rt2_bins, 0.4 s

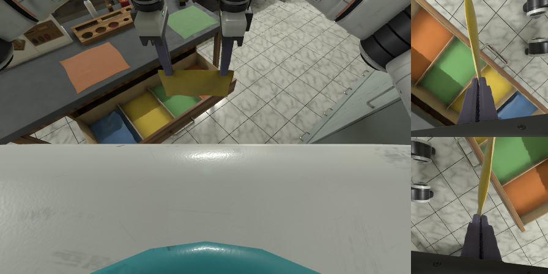R 511 -60 942, 0 0 -100, 100 0 0, 2. L 511 121 942, 0 0 -100, -100 0 0, 2. Base. Head 0 66. Camera 130 0 1262, 41 0 -91, 0 -100 0

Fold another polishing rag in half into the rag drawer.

0 128 129 128 128 128 128 252 128 128 128 128 128 128 252 145 128 144 128 128
